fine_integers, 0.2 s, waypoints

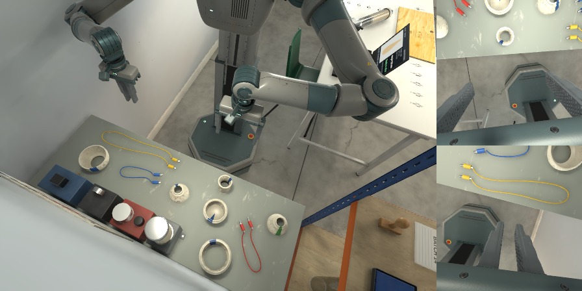R 461 -292 310, 1 0 -100, 3 -100 0, 20. L 491 166 338, 0 1 -100, 0 -100 -1, 128. Base. Camera 933 230 1034, -47 -14 -87, -34 94 4
46064,-29206,31032,-31386,-461,-83,2020,49062,16592,33837,-31363,15,-27,12800,0,0,0

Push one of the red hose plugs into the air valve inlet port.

46673,-28843,30887,-31434,-453,9,2020,49675,16992,33489,-31411,11,60,12800,3568,1551,621
